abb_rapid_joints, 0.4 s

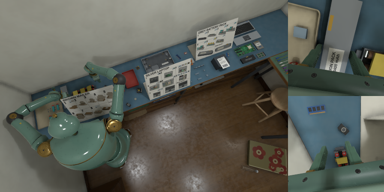R joints 136 31 -127 90 -86 88 109, 559 -201 145, -1 -1 -100, -100 -1 1, 44. L joints 119 34 -124 105 97 -67 93, 562 176 15, 29 1 -96, 0 -100 -1, 67. Torso joints 226. Base. Camera -104 -420 1354, 29 -8 -95, -35 -94 -2
T_ROB_R: MoveAbsJ [136.5,30.8,-127.5,90.2,-86.2,87.8,109.4], vmax, fine, tool0;
T_ROB_R: g_MoveTo 44.3;
T_ROB_L: MoveAbsJ [119.2,34.1,-124.3,105.0,97.2,-67.0,92.7], vmax, fine, tool0;
T_ROB_L: g_MoveTo 67.3;
Set_torso [226.2];
Set_base [0.0,0.0,0.0];

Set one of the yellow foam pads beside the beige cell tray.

T_ROB_R: MoveAbsJ [136.4,30.8,-127.5,90.1,-86.2,87.8,109.4], vmax, fine, tool0;
T_ROB_L: MoveAbsJ [122.4,34.7,-123.3,106.5,102.6,-69.9,89.9], vmax, fine, tool0;
Set_base [0.0,0.1,0.0];
